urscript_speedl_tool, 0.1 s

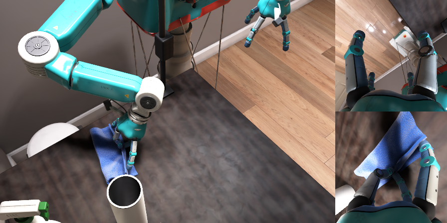R -139 824 496, -43 88 -17, 82 47 34, 0, tips 0 0 122, 75 0 122, 0 13 120, -76 0 122. L 280 612 740, 0 100 0, -80 0 -60, 126, tips 0 73 123, 73 0 123, 0 -73 123, -73 0 123. Camera 853, 0 80 60, 100 0 0

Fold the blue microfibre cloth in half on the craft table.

speedl(in_tool([0.000, 0.000, 0.000, 0.00, 0.00, 0.00]), a=5) # right
rq_move(255) # right
set_thumb([0.000, -0.160, 0.080]) # right
set_index([0.070, 0.000, -0.030]) # right
set_middle([0.000, 0.120, 0.090]) # right
set_ring([-0.090, 0.000, -0.060]) # right
speedl(in_tool([0.000, 0.000, 0.000, 0.00, 0.00, 0.00]), a=5) # left
rq_move(0) # left
set_thumb([0.000, 0.000, 0.000]) # left
set_index([0.000, 0.000, 0.000]) # left
set_middle([0.000, 0.000, 0.000]) # left
set_ring([0.000, 0.000, 0.000]) # left
